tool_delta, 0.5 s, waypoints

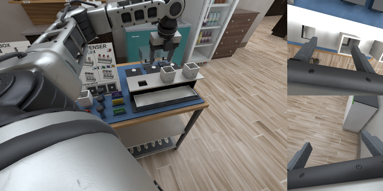R 516 50 -68, 80 53 29, 52 -36 -77, 110. L 77 250 472, -5 98 20, 96 -1 26, 76. Base. Head 45 46. Camera 511, 0 72 70, 100 0 0

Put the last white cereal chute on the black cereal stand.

R500500500 L490317533500499500498
